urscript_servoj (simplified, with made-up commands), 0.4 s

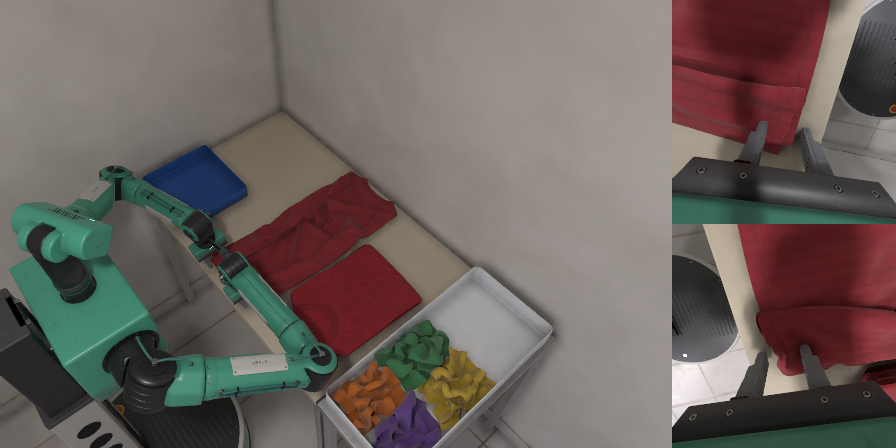R joints 66 25 -86 119 -120 95 2, 442 -33 24, 12 0 -99, 99 0 12, 42. L joints 53 46 -73 128 57 -95 -15, 442 171 16, 12 0 -99, -99 0 -12, 42. Torso joints 617. Base. Camera 84 -884 1543, 39 47 -79, 77 -64 0
right: servoj([1.1494, 0.4438, -1.4980, 2.0847, -2.0862, 1.6606, 0.0262])
right: rq_move(158)
left: servoj([0.9326, 0.8009, -1.2661, 2.2273, 1.0033, -1.6613, -0.2531])
left: rq_move(158)
set_torso([0.617])
set_base([0.000, 0.000, 0.0000])

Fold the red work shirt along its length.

right: servoj([1.1351, 0.4433, -1.5113, 2.0736, -2.1068, 1.6459, 0.0218])
set_base([0.000, 0.000, 0.0002])
